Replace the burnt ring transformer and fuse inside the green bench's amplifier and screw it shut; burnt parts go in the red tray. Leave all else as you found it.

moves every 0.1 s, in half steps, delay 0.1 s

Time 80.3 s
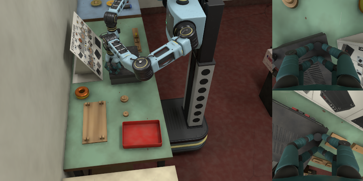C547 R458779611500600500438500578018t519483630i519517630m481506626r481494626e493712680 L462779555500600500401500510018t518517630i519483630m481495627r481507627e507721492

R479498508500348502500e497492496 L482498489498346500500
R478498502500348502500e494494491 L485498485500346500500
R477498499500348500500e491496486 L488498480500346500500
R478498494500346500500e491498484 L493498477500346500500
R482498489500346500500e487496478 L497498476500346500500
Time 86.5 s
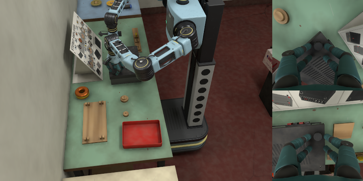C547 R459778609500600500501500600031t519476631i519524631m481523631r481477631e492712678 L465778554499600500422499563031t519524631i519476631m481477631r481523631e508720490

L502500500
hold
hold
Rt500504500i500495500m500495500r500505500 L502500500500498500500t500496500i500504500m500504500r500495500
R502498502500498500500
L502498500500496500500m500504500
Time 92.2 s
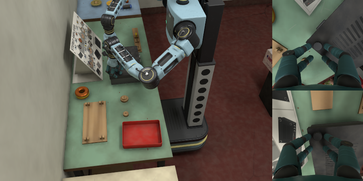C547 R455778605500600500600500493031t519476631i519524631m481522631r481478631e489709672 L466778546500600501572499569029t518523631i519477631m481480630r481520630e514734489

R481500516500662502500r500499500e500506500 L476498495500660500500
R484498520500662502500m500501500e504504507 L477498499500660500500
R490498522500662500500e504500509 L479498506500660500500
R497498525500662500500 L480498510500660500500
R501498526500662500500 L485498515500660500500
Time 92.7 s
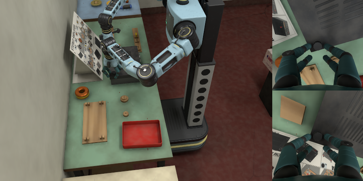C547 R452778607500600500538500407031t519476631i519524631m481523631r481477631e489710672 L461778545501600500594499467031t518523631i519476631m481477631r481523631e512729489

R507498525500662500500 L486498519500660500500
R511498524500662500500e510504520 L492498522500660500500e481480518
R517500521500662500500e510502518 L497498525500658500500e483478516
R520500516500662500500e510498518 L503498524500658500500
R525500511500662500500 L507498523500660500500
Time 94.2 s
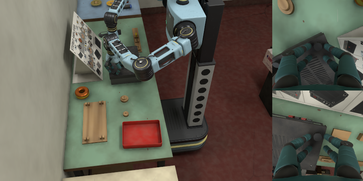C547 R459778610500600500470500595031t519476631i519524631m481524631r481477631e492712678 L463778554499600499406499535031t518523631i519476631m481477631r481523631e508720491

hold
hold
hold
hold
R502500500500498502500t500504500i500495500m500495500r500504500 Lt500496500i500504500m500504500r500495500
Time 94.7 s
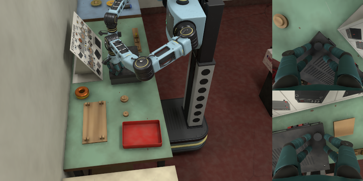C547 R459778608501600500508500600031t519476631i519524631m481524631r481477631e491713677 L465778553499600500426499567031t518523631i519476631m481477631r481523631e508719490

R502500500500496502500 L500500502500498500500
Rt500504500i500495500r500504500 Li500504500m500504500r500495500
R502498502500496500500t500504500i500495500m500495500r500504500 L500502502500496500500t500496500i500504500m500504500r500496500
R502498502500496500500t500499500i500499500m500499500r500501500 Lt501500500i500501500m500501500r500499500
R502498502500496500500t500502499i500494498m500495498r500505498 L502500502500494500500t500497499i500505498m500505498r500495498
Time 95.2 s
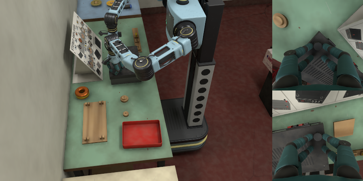C547 R459778608500600500507500600022t519481631i519519631m481519631r481481631e492713677 L465778554499600500426499567023t518520631i519481631m481481631r481518631e508719490

R502498500500492500500t500505498i500489496m500491497r500509497 L502500502500492500500t500495498i500510497m500509497r500490496
R502498502500484500500t500508498i500487495m500489496r500511496 L500500502500484500500t500493498i500512496m500511496r500488496
R503498504500470500500 L496500503500470500500t500493498r500492497
R502498508500450500500t500507498i500486495m500494498r500506498 L495500503500450500500t500492498i500512496m500506498r500494498
R498498513500416500500 L489500504500416500500t500493498i500510497m500501500r500499500
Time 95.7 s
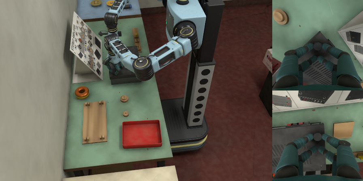C547 R459778609500600500496500600019t519483630i519518631m481508627r481492627e492713678 L464778554499600500418500558019t518518630i519483630m481492627r481507627e508720490

R495496517500384500500e504492507 L485500505500386502500m500501500r500499500
R491498518500360500500e504486509 L480500504500362502500t500493498i500512496m500502499r500498499
R487498517500348500500 L479500498500352500500m500502499
R482498512500344500500 L478498494500348500500
R479496508500344500500 L480498490500348500500e498508509
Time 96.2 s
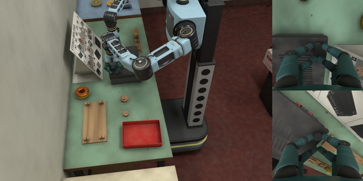C547 R458778612500600500423500564019t519483630i519517631m481507627r481493627e493711679 L460778554500600499402499480019t518518630i519483630m481492627r481506627e507722493

R478498502500344500500 L483498485500346500500e500504502
R475498499500344500500 L486498482500346500500e504510499
R476498495500342500500 L491500477500346500500e507512494
R477498488498342500500 L495500475500346500500e509514492
R480498484498342500500 L501500473500346500500e510512490
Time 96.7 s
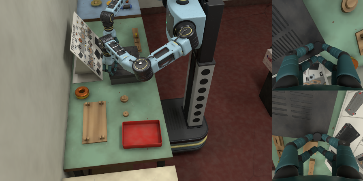C547 R454778612500600500407500464019t519482630i519517631m481507627r481493627e492711678 L457778551501600499468500405019t518518630i519483630m481492627r481506627e507724493

R486498480498344502500 L505500474498346500500
R489498478500344502500 L509500476498348500500
R495498476500344502500e487494474 L516500476500348500500
R499498476500344500500 L519500482500348500500
R503498477500344500500 L523500485500346500500
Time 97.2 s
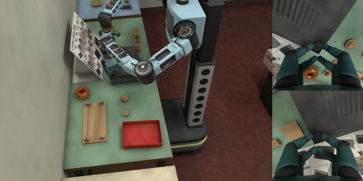C547 R452778609500600500477500403019t519482630i519516631m481507627r481493627e490710675 L458778546501600500558499419019t518518630i519483630m481492627r481506627e510726490

R508498478500344500500 L524500489500346500500
R512498479500344502500e493498485 L527500494500346500500e514518491
R517498482500344502500e496494489 L529500500500346500500e513520495
R520498486500344500500e496494493 L527500505500346500500e510518500
R522498489500342500500e499496496 L525500511500346500500e507522505
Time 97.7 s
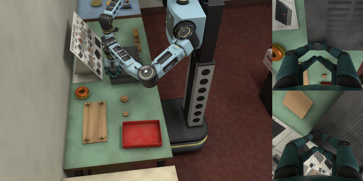C547 R453778606500600500574500432019t519482630i519517631m481507627r481493627e488710671 L463778545501600501599499510019t518517630i519482631m481492627r481506627e513730488

R525498495500342500500e500494502 L522500516500346498500
R527500501500342500500 L518500519500348498500
R527500505500344500500 L515500522500348500500
R524500509500344500500 L509500523500348500500
R521498514500352500500 L504500522500354500500
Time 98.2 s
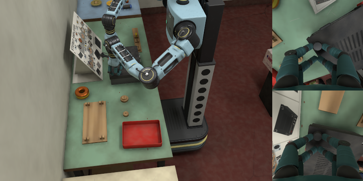C547 R457778605500600500591500542019t519483630i519517631m481507627r481493627e489709672 L467778549500600501531499595019t518517630i519482630m481492627r481506627e515735490

R515498511500390500500e507496515 L501500516500392500500
R507498507500436500500e504492509
L501500504500474500500
hold
L502500500
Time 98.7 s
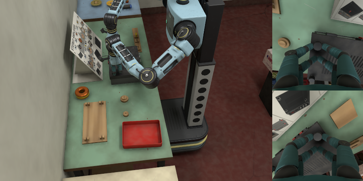C547 R459778607500600500552500586019t519483630i519518631m481507627r481493627e490708675 L467778551499600501474499597019t518517630i519483630m481492627r481506627e515739493

hold
Rt500505499i500490497r500501500 Lt500495498i500509497
R502498500500502500500t500502500i500497499m500499500 Lt500498499i500503499m500501500r500499500
R502498498500504500500t500499500i500501500m500501500r500499500 L504500497500502500500t500501500i500499500m500499500r500501500
R500500500500506500500t500497500i500503500m500503500r500497500 L504498497500506500500t500503500i500497500m500497500r500503500
R500500498500518500500t500495500i500504500m500505500r500495500 L503498495500516500500t500505500i500495500m500495500r500505500
R495500495500558500500 L504498489500556500500
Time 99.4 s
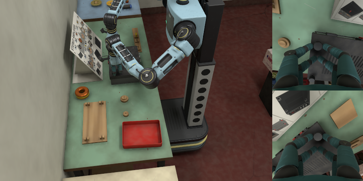C547 R459778607500600500553500585022t519481631i519520631m481508627r481492627e490708675 L467778551499600501475499597022t518520630i519481631m481491627r481507627e515739493

R490500490500602500500t500498500m500508501r500493501 L503498483500600500500t500502500i500498500m500495501r500505501e500474478
R485500487500636500500m500509502r500492502 L500498480500636500500i500499500m500492502r500509502
R481500488500654500500t500499500i500501500m500509503r500491503 L495498476500652500500t500500501m500491503r500510503
R478500492500660500500m500508503r500493503e492502483 L489498478500656500500m500492503r500509503
R478500500500662502500r500495502 L484498481500658500500i500499501r500506502
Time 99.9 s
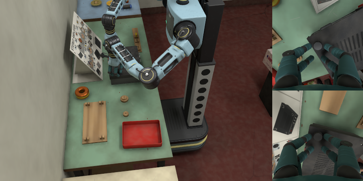C547 R456778605501600500597499526030t519477631i519523631m481519630r481481630e489709673 L467778548500600501547499588029t518523631i519478631m481481629r481518629e515735490

R477498507500662502500r500497501 L481498488500658500500m500497501r500504501
R478498513500662502500 L478500492500660500500e487470498
R481500518500662500500m500501500 L477500497500660500500m500498500
R484500522500662500500m500501500r500499500 L478500500502660500500
R491500524500662500500e504500509 L478498504502660500500
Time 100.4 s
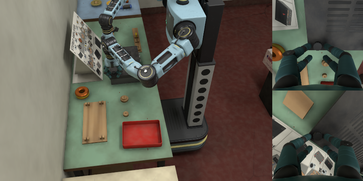C547 R452778606500600500566500425031t519477631i519523631m481523631r481477631e488710672 L462778545501600500600499499030t518523631i519476632m481477631r481523631e513730488

R497498525500662500500 L480498510500658500500
R503498524500662500500 L483498516500660502500
R507498525500662500500 L486496519500658502500
R513498524500662500500e510502520 L490496522500660500500e481478518
R517500521500662500500e510500520 L495498526500660500500e481478518
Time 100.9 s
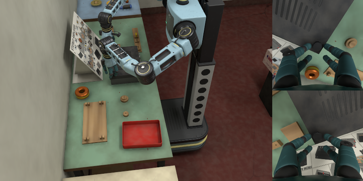C547 R452778610500600500462500407031t519477631i519523631m481523631r481477631e490710675 L458778547501600500546499411030t518523631i519476632m481476631r481523631e510727490

R522498516500664500500e510498518 L501498526500660500500
R525498511500664500500 L507498525500658500500
R528498507500664500500 L513498522500658502500
R527498503500662500500 L518500519500658500500
R527500494500662500500e503506504 L522500516500660500500
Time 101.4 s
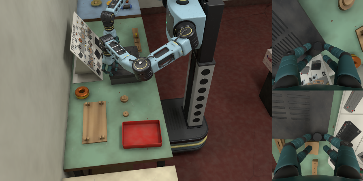C547 R455778612500600500402500482031t519477631i519523631m481523631r481477631e492710679 L457778552501600499451499413030t518523631i519476632m481476631r481523631e507723493

R525500491500662500500e500506498 L525500513500660500500
R523500485500662500500e496506493 L526500507500660500500
R521498481500662500500e496508493 L527500501500658500500
R516498476500662500500e494504489 L525500495500658500500
R510498478500654500500 L525498491502652500500
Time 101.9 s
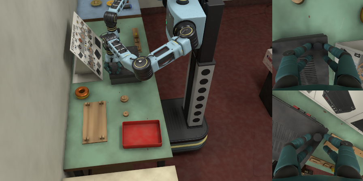C547 R459778611500600500449500586031t519477631i519523631m481523631r481477631e493712679 L462778555499600499401499513030t518523631i519476632m481476631r481523631e507721492

R507498482500614500500 L519500492500612500500
R504498489500566500500
L506498499500526500500
hold
hold
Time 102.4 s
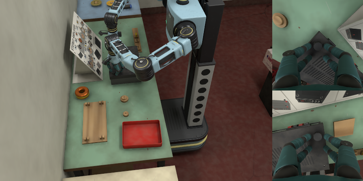C547 R459778608500600500508500600031t519477631i519523631m481523631r481477631e492713678 L465778554499600500426499567030t518523631i519476632m481476631r481523631e508720490

hold
Rt499504500i500494500m500495500r500505500 L502500500500498500500t501495499i500506499m500504500r500496500
R502500500500498500500 Lt501495499
R502500500500496500500t500504500m500495500 L502500500500496500500t500495500i500506500m500504500r500496500
Rt500504500i500496500m500496500r500504500 Lt500501500i500504500m500504500r500496500
R502500500500496500500t500501500i500497499m500498499r500502499 L502498500500496500500t500501500i500501500m500501500r500499500
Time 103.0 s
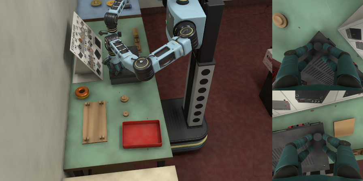C547 R459778608500600500508500600023t518480631i519519631m481520631r481480631e492713677 L465778554499600500426499567023t519520631i519481631m481479631r481520631e508720490

R502498500500494500500t500503499i500492497m500494498r500506498 L500500500500496500500t500497499i500505498m500505499r500496499
R502498502500490500500t500506498i500487495m500490496r500510496 L500500500500492500500t500493498i500510496m500509497r500491497
R500498502500484500500t500507497i500486494m500489496r500511496 L498500500500484500500t500491497i500513495m500511496r500489496
R501498504500470502500t500508498i500485495m500491497r500509497 L496498503500470500500
R499498506500452502500 L495498503500450500500t500492498i500514495m500506498r500494498
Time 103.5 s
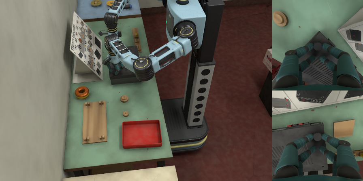C547 R459778609500600500502500600019t519482630i519518631m481510628r481490628e492713678 L465778554499600500422499563019t519518630i519483631m481488629r481512629e508720490

R498500513500416502500 L489496504500416500500
R495500517500384500500e504492509 L485496505500386500500e493504514
R491500518500360500500e504490507 L480498502500362500500e493504514
R485498517500348500500e504490507 L477498499500352500500
R483500516500344500500e500492502 L478498494498348500500
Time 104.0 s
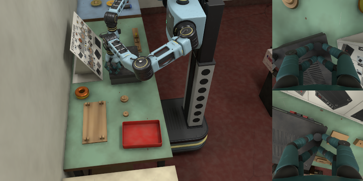C547 R459778611500600500448500585019t519482631i519518631m481507627r481493627e493712679 L462778555500600500401500511019t518518631i519483631m481493627r481507627e507721492

R480500512500342500500 L479498488498348500500
R479500506500342500500 L482498483498346500500
R478498500500344500500 L485498478500346500500
R478498494500344502500e491498484 L491498477500346500500
R480498490500344502500e487496478 L495498475500346500500
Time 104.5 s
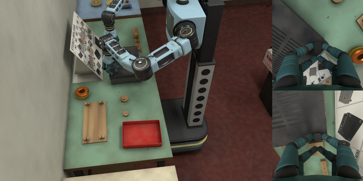C547 R455778613500600500400500495019t519482631i519517631m481507627r481493627e492711679 L457778552501600499441500419019t518518631i519483631m481493627r481507627e507723493

R483498485500344502500e487494478 L501498473498348500500
R486498480500344502500e487498476 L505498474498348500500
R491498477500342502500e487496476 L512500477498348500500
R495498476500342502500e487496474 L516500478500346500500
R501498475500342500500e489498478 L521500481500346500500
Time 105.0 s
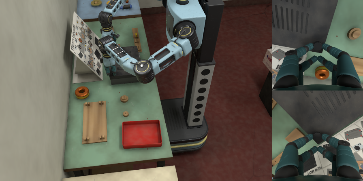C547 R452778611500600500446500416019t519482631i519517631m481507627r481493627e490710676 L457778548501600499530499405019t518518631i519483631m481493627r481507627e509726491

R505498476500344500500e489498478 L523498485500346500500
R510498478500344500500e492500483 L527498490500346500500
R514498479500344502500e492500483 L527498494500348500500
R519498482500344502500e496500491 L527498501500348500500
R522498485500344502500e496496493 L526498505500348500500
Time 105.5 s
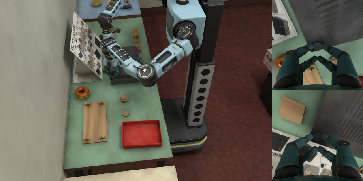C547 R452778606500600500558500418019t519482631i519517631m481507627r481493627e489709672 L462778545501600501599499490019t518518631i519483631m481493627r481507627e513729488

R525500491500344500500e497496495 L524498509500346500500
R525500495500344500500 L521498514500346500500e504522509
R527500501500344500500 L518500519500346500500e501522514
R526498505500344500500 L515500522500346500500
R523498512500342500500 L509500525500346500500
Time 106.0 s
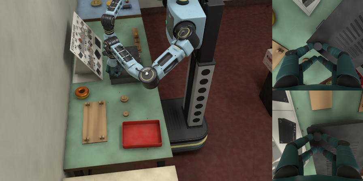C547 R456778605500600500600500501019t519482631i519517631m481507627r481493627e489708672 L466778546500600501567499574019t518518631i519483631m481493627r481507627e515734489

R519498514500350500500 L505498524500354500500t500492497i499513495
R515498511500390500500 L504498518500394500500
L502500510500438500500
R504500501500474500500
hold
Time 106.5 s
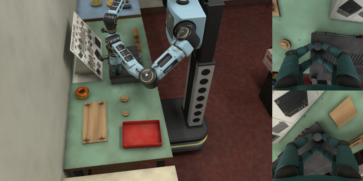C547 R459778607500600500557500582019t519482631i519517631m481507627r481493627e490708675 L467778551499600501480499598019t518518631i519483631m481493627r481507627e514739493

hold
hold
Rt500506498i500490497m500499500r500501500 L502500500500502500500t500494498i499510497m500501500r500499500
R502498498500502500500t500502499i500497499 L502500500500504500500t500498499i500503499m500501500
R500500498500506500500t500499500i500501500m500501500r500499500 L502500500500506500500t500501500i500499500m500499500r500501500
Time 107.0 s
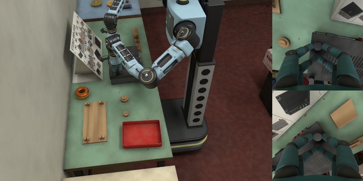C547 R459778607500600500552500586019t519482631i519518631m481507627r481493627e490708675 L467778551499600501474499597019t518518630i519483631m481493627r481507627e514739493

R500500498500518500500t500496500i500503500m500503500r500497500 L502500498500516500500t500503500i500497500m500497500r500503500
R495500495500558500500t500495500i500504500m500505500r500495500 L502500489500556500500t500505500i500495500m500495500r500505500
R490500490500602500500t500494500i500505499m500511502r500489502e493500485 L501498484500600500500m500495500r500505500e500476480
R485500489500636500500t500497501m500512503r500488503e492500481 L498498478500634500500t500502500m500493501r500508501e499468476
R482498489500652500500i500502500m500510503r500490503e492500481 L495498476500650500500m500491502r500509502e497466476
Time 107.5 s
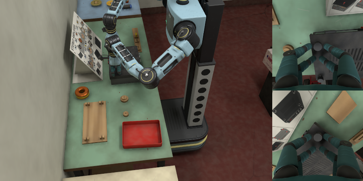C547 R458778606500600500571500570028t519477631i519522631m481512628r481488628e490709674 L467778550499600501498499600028t518523630i519478631m481489627r481511627e515738492

R478498494500660500500m500507502r500493502e493502485 L491498477500656500500i500499500m500491503r500509503e498470480
R477496499500662500500e495504487 L488500480500660500500m500493503r500507503e495472485
R478498504500662500500t500500499e496504491 L482498483502660500500m500495502r500505502e492472491
R479498508500662500500m500502500e500504498 L479500488500660500500t500501501
R482500514500662500500r500499500e500502500 L478498494500660500500
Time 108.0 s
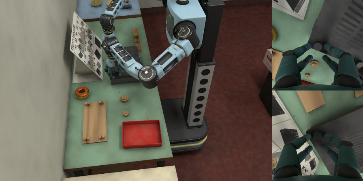C547 R454778605500600500592499461032t519476631i519524631m481522631r481477631e488709671 L464778545501600501591499541030t518523631i519477631m481478631r481522631e514732488

R484500520500662500500 L478498500500660500500
R489500525500662500500 L477498507500660500500r500501500
R495498527500662500500 L480500512500660500500
R501498526500662500500 L481500516500660500500
R507498525500662500500e510500518 L486500519500660500500e481480518
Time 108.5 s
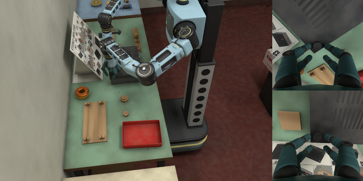C547 R452778608500600499506499400032t519476631i519524631m481524631r481477631e489710673 L459778545501600500579499438031t518524631i519477631m481477631r481523631e511728489

R513498524500662500500e510498518 L492498520500660500500e483480516
R517498521500662500500e510498518 L497498523500660500500e485482515
R522500516500662500500e509502516 L501496524500658502500e486484513
R525500511500662500500e509504514 L507498525500658500500e488486513
R526500505500662500500e506506511 L513496524500660500500e491486508
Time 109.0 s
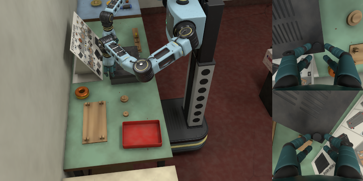C547 R453778612499600500419499441032t519476631i519524631m481524631r481477631e491710678 L457778549501600499492499400031t518524631i519477631m481477631r481524631e508724492

R527500501500662500500e506506507 L517498521500660500500e493488506
R527500494500662498500e503506504 L522498516500660500500e496488501
R525500491500664500500e500506500 L525498511500660500500e499488496
R522498485500664500500e499508496 L528498507500660500500e502490491
R519498482500664500500e496508493 L527500501500658500500e504488489
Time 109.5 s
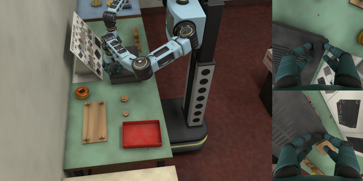C547 R457778612500600500411500546032t519476631i519524631m481524631r481477631e493711679 L459778554499600499408499461031t518524631i519477631m481477631r481524631e507721493

R516498478500662500500e493508487 L526500497502658500500
R512498477500654500500e493508487 L525500491500652500500
R507498482500612500500 L519500492500612500500
R504498489500566500500 L511498496500564500500
hold
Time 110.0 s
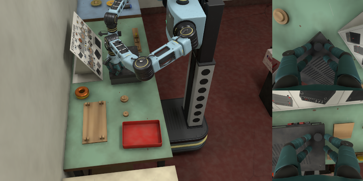C547 R459778609500600500496500600032t519476631i519524631m481524631r481477631e492712678 L464778554499600500419499559031t518524631i519477631m481477631r481524631e508719490

hold
hold
hold
R502500502500498500500t500504500i500494499m500496500r500504500 Lt500494500i500505500m500505500r500495500
R502500502500496500500i500494499 L502498500500498500500
Rt500504500i500495500m500496500r500504500 L502498502t500494500i500505500m500505500
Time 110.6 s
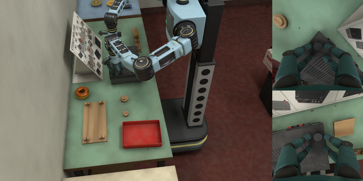C547 R459778608500600500508500600032t519476631i519524631m481524631r481477631e491713677 L465778553499600500426499568031t518524631i519477631m481477631r481524631e508719490

R502500502500496502500t500504500i500496500m500496500r500504500 L502500502500496500500t500499500i500504500m500504500r500495500
R504500499500496502500t500504500m500496500r500504500 L502500502500496500500t500496499i500504499m500504499r500496499
R504500499500496500500t500501500i500496499m500497499r500503499 L502500500500494500500t500493497i500509497m500508497r500492497
R502500502500492500500t500504498i500492497m500493497r500507497 L502500500500492500500t500490496i500512495m500511495r500490495
R503500504500484500500t500506497i500487495m500490496r500510496 L500500502500484500500m500509496r500491496
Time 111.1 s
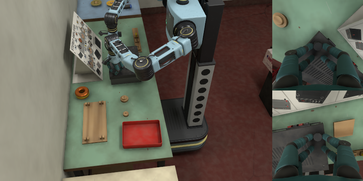C547 R459778608500600500506500600021t519482631i519519631m481518631r481483631e492713677 L465778554499600500425499566021t518519632i519482631m481484631r481516631e508719490

R503500505500470500500 L498498502500470500500t500490497i500513496m500507498r500493498
R502498508500450500500t500507498i500487496m500493498r500507498 L496498503500450500500
R498498513500416500500 L491498504500416500500m500502500r500498500
R495498517500384500500e504492507 L485500505500384500500
R491498518500360500500t500508498e504492507 L480500504500362500500
